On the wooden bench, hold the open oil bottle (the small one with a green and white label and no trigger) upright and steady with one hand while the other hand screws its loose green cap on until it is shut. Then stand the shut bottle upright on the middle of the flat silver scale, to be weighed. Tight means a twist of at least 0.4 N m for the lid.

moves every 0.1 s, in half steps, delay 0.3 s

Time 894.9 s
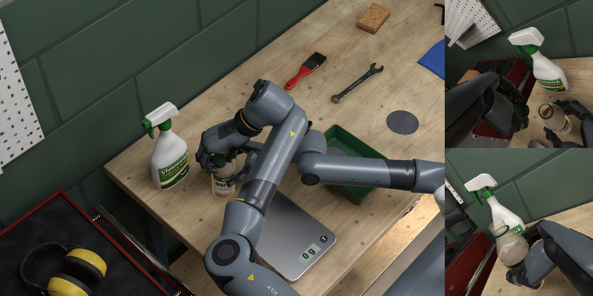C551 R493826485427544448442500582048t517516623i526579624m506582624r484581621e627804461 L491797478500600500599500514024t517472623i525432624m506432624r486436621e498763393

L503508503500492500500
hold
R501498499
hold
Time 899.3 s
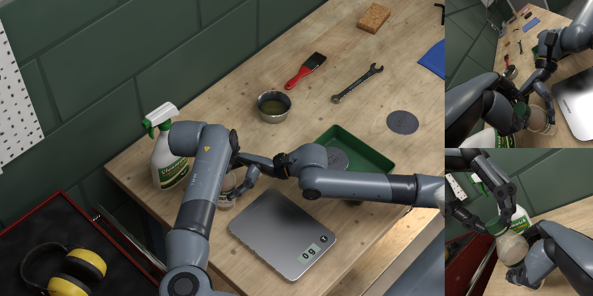C551 R493829479427544448442500581048t517516623i526579624m506582624r484581621e628808457 L493807479499600499438499422024t518473623i525432624m506433624r486436621e479755374

hold
hold
Lt500488497
Lt500494499i500504499m500502499
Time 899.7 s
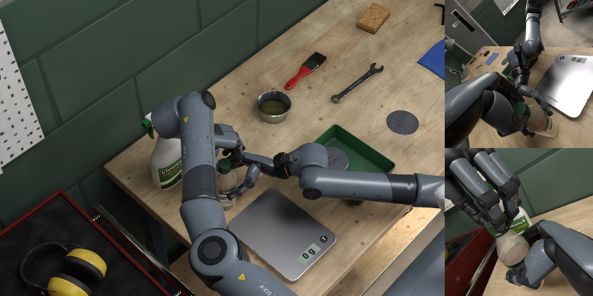C551 R493829480427544448442500581048t517516623i526579624m506582624r484581621e628808457 L494807480500600501406500465024t517473623i525432624m506433624r486436621e491755390

R501500499 L503502500500498500500t501500500i500499500m500499500
R501504499 L503502500500496500500t500501500r500499500
R499508499 L499502499499492499500t500501500i500498500m500498500r500498500
R500508500 L499502501499474499500t500502500i500498500m500498500r500497500
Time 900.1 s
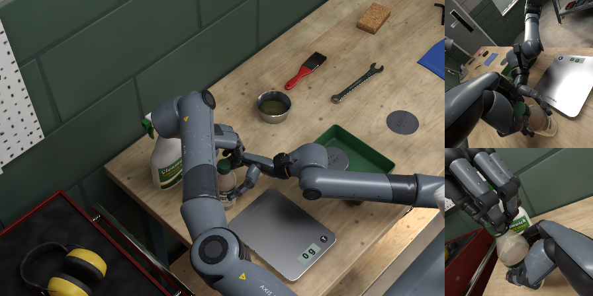C551 R493829479427544448442500581048t517516623i526579624m506582624r484581621e628808457 L493807480500600500406500465024t517473623i525432624m506433624r486436621e492754390

L499502501500450500500t500503500i500496500m500496500r500496500
L497502500500426500500t501503500r500496500e438506422
L496502499501410501500t500503500r500497500
L499500499503406500500m500499500r499493500
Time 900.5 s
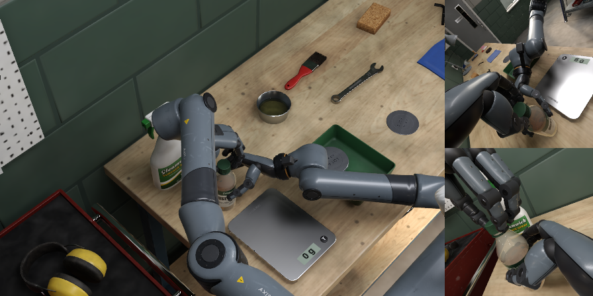C551 R493830479427544448442499581048t517516623i526579624m506582624r484580621e628808457 L493807480500600499412499452030t517476623i526429624m506430624r486434621e486756383

L503500500503410497500t500502500m500499500
L504500501501412499500r500496500e484500467
L501500501501412501500
L501500501501410501500i500499500
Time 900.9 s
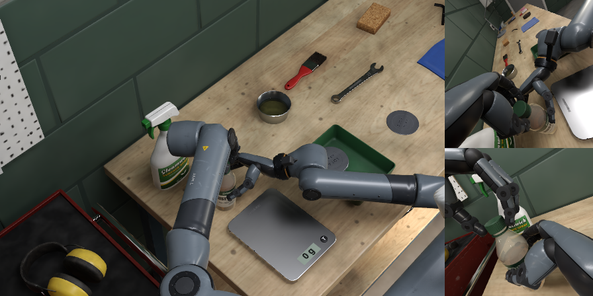C551 R493830479427544448442499581048t517516623i526579624m506582624r484580621e628808457 L493807479499600499460499408036t517479623i526427624m506427624r485428621e476754369

L501500501503402500500
L501500501501394501500
L500500503500392500500e537514560
L499498501500390500500
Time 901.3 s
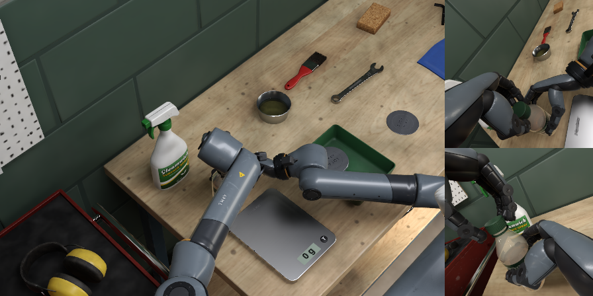C551 R493830479427544448442499581048t517516623i526579624m506582624r484580621e628808457 L494807479500600499517499401037t517480623i526427624m506427624r485426621e476756367

L499498501499390501500e561506579
L501498501497394503500
L503500500497432503500
L501500499499474501500
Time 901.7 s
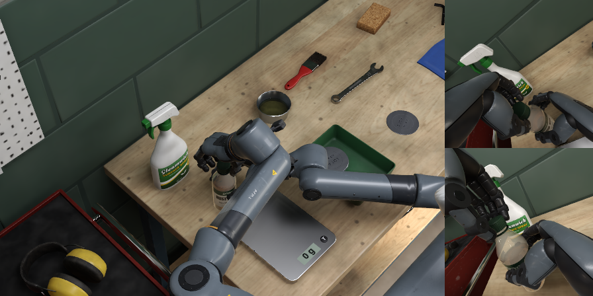C551 R493830479427544448442499581048t517516623i526579624m506582624r484580621e628808457 L494807479502600501588499452037t517480623i526426625m506427624r485426621e486760383

hold
hold
L500500500
hold
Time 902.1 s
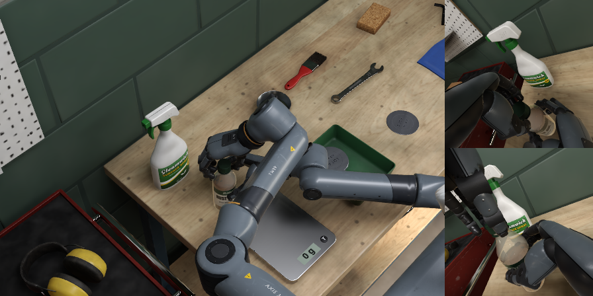C551 R493830479427544448442499581048t518516623i526579624m506582624r484580621e628808457 L494807480500600501600500492037t517480623i526426625m506427624r485426621e492761389

Rt502540487m500487498
L500500503
hold
hold
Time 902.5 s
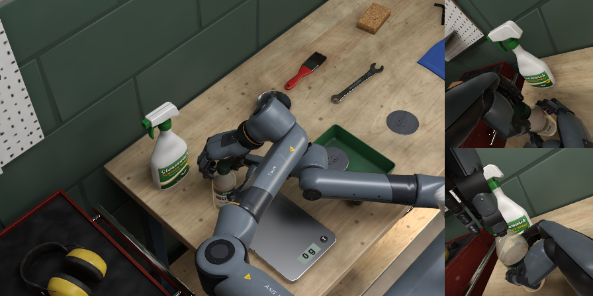C551 R493830479427544448442499581048t518516623i526579624m506582624r484580621e628808457 L494807480500600500600500492037t517480623i526426625m506427624r485426621e493761389

hold
Lt500496500i500504500m500504500r500505500
L500500500500502500500
L501500499i500504500m500504500r500506500
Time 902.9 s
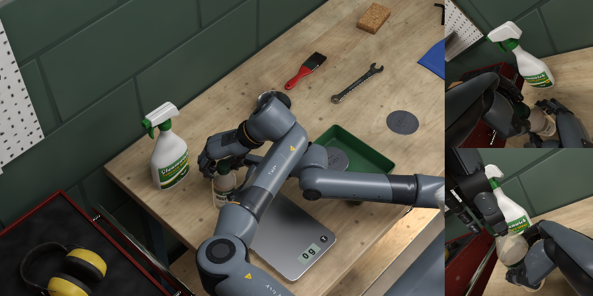C551 R493830479427544448442499581048t517516623i526579624m506582624r484580621e628808457 L494807480500600500600500491037t517480623i526426625m506427624r485426621e493761390

L503502497500504500500t499497500i500504500m500504500r500506500
Lt499497500i500504500m500504500r501506500
L501500499500502500500i500499500m500501500r501506500
R500508500 L500500500500502500500t500500501m500498500r501506500
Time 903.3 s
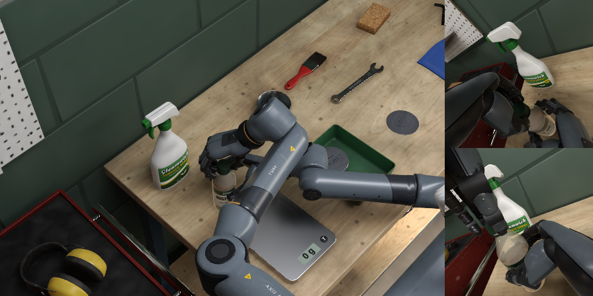C551 R493830479427544448442499581048t517516623i526579624m506582624r484580621e628808457 L494807480500600500600500491030t517476623i526430625m506430624r485431621e493761389

L500502500500506500500t501488497i499509498m500504499r500501500
L499502499499524499500t503474491i499517495m500509497
L497500500499548499500t503475491i499517495e464490465
L496500502500576500500t503475491i499518495m500509497r500500499
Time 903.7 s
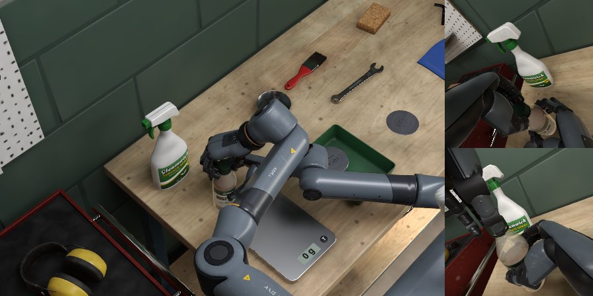C551 R493830479427544448442499581048t517516623i526579624m506582624r484580621e628808457 L494807479500600500599500488028t517474624i526429625m506431624r486439621e492761388

L497500503500598500500t503473490i498519494m500510497r500501500
L499500501500608500500t504469488i498521494m500511497e448488429
L499500501501610499500t505466485i498523493m500512496
L499500504501606499500t506465484i498522492
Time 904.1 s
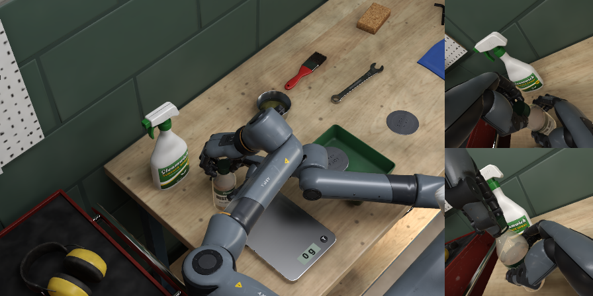C551 R493830479427544448442500581048t517516623i527579624m506582624r484580621e628808457 L494807479500600500589500455023t516471623i526431624m506432624r486438621e485759382

L499500504501602499500t507465484e482472475
L499498504501584499500i498522492
L500498506501564499500
L502498504500554497500
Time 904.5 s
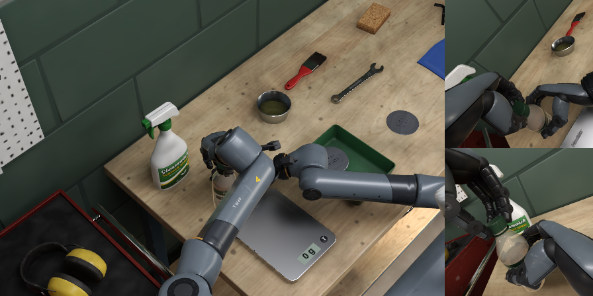C551 R493830479427544448442500581048t517516623i526579624m506582624r484580621e628808457 L494807479499600499530500405022t515471623i525432625m506433624r486438621e477757369

L503500503499550499500t500466485i498525491
L501500501500540500500
L501498501500528500500e506500511
L503500503500520500500t496466485m500509496
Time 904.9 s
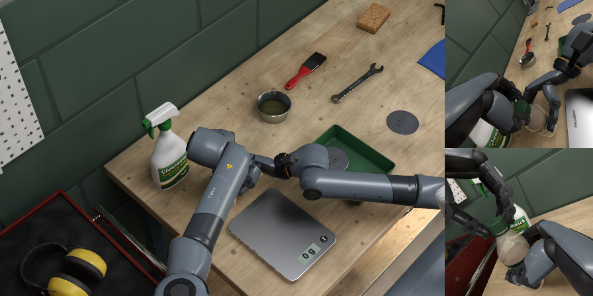C551 R493829480426544448442500582048t517516623i526579624m506582624r484580621e628808456 L494807480500600500478500402021t522470623i526431625m506435624r486438621e476753368

R500500500500500500500 L500500500500496500500
L499500499
Rt501540487i499478496r500495500 L497500497500496500500t494467485
hold
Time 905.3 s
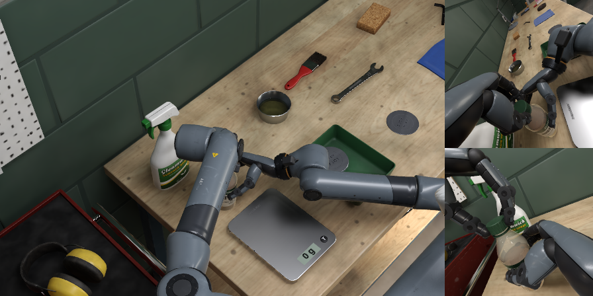C551 R493829480426544449443499582048t518516623i526579624m506582624r484580621e628809455 L494807480500600500458500409021t523470623i526431625m506435624r486438621e477754370

R500500500
L501500501500500500500t497478492i499517495m500506498
L500500500500494500500t499495498i500504499m500502499
L500500500500486500500t500501500i500499500m500499500r500499500
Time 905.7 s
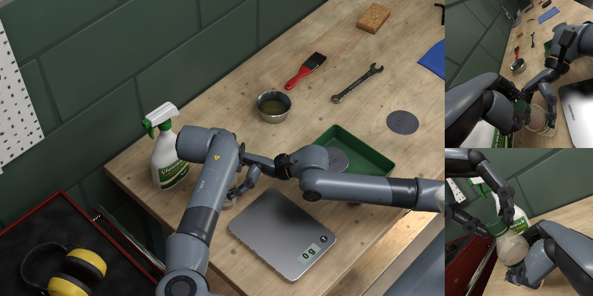C551 R493829480426544450444499583048t517516623i526579624m506582624r484580621e628809455 L494807480500600500463500407021t522470623i526431625m506435624r486438621e476753369

L501500499500476500500t500501500i500499500m500499500r500498500
L501496499500472500500t499501500i500499500m500498500r500497500
L500480500500482500500t499501500i500498500m500497500r500497500
L497458497503494500500t498507500i501494500m500493500r499491500
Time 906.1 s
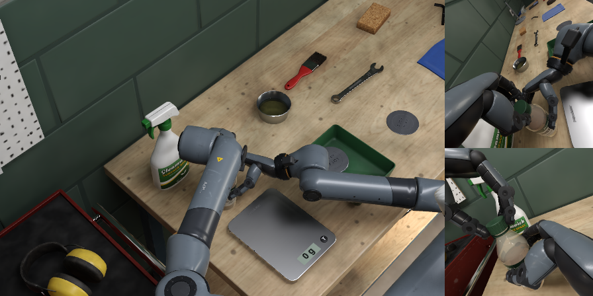C551 R493829480426544449444500583048t517516623i526579625m506582624r484580621e628809455 L494807480500600500469500405024t523472623i526429625m506434624r486438621e476753369

L487432488508500500500t496515500i501489500m500488500r499486500
R500498500 L475422474515502498500t496518500i501486499m500485500r498481500
R500494500 L460438458525502493500t497512500i501492499r499487500
R503478497 L451462447531500493500i500498500e474504401
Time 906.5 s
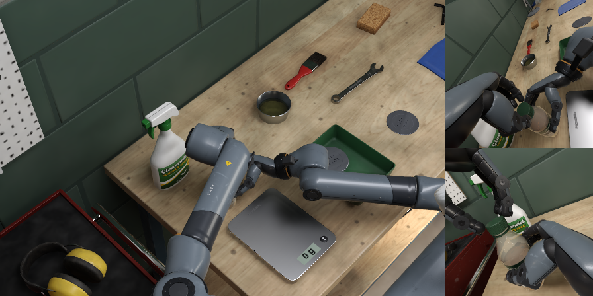C551 R493829480426544449443500582048t516516623i526579625m506582624r484581621e628808456 L494803480500600501483501402031t522475623i526426625m506430624r486433621e475751367

R512444489501496501500 L445476445534500493500t499501500e481508393
R531422477501492501500 L446480443535500494500e488510403
R555438461500486500500 L451482444535500494500e497510402
R573462450500482500500 L452482449534500493500
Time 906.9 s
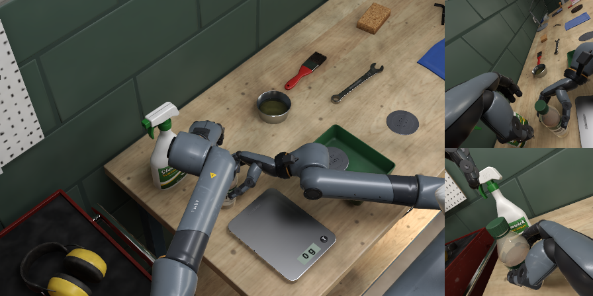C551 R493828480426544449443500582048t514516623i526579625m506582625r484582621e628808456 L486790472503598518482519403060t518492623i527414624m506415624r484416621e470749351

R581482444500480500500 L457486455529502494500
R581500444500480500500t506539487i499478495r500493499 L464492462524502495500
R581510444499480501500 L472492472518500495500
R574520448499480501500 L481494483511500497500
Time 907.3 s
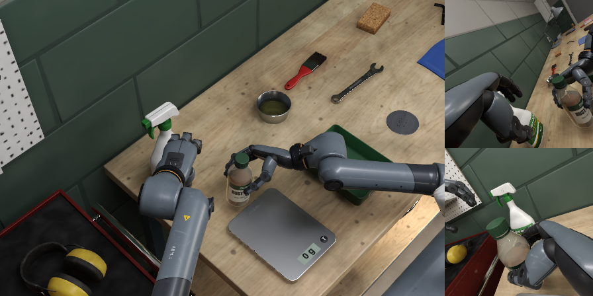C551 R504815472431544443436499577048t514516623i526579625m506582625r484582621e641802460 L475785461507590544484544412060t517492623i527415625m506415624r484415621e469751330

R553534462500486500500 L491498492
R530542479500492500500 L497500497501500499500
R511530491
R503512497t507540487i499478495r499494499
